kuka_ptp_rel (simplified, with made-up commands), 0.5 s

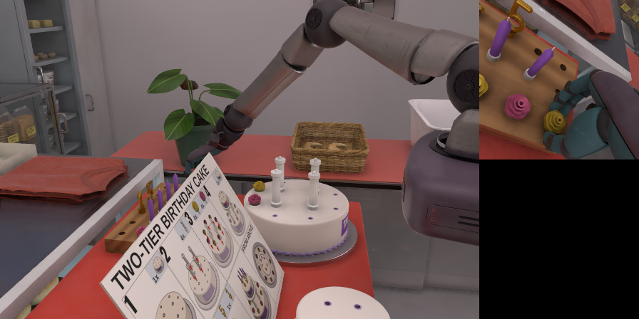R joints 31 78 14 57 27 17 -61, 718 -214 52, 0 0 -100, 99 10 0, 27, tips 15 25 125, 24 67 126, 6 68 125, -10 41 66, -22 39 60. Torso joints 866. Base. Camera 107 727 539, 43 -83 -35, -89 -45 -2

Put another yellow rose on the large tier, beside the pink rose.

PTP_REL {A1 -0.13, A2 -2.33, A3 -0.45, A4 1.70, A5 0.02, A6 0.47, A7 0.82}
GRIP(8.1)
SET_thumb({thumb_x 0.7, thumb_y 10.9, thumb_z -3.5})
SET_index({index_x -0.6, index_y -5.0, index_z -1.7})
SET_middle({middle_x 0.0, middle_y -4.3, middle_z -1.6})
SET_ring({ring_x 0.0, ring_y 0.0, ring_z -3.2})
SET_little({little_x 0.8, little_y 0.0, little_z -3.0})
